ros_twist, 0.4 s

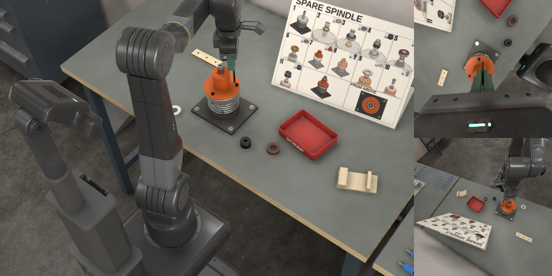R 470 89 222, 0 0 -100, -84 -55 0, 4. Base. Camera -405 -671 1349, 43 45 -78, 64 -77 -9

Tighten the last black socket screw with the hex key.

twist: {linear: {x: 0.026, y: -0.002, z: -0.040}, angular: {x: 0.00, y: 0.01, z: 1.17}}
gripper: {position: 0.000}
cmd_vel: {linear: {x: 0.000, y: 0.000}, angular: {z: 0.000}}
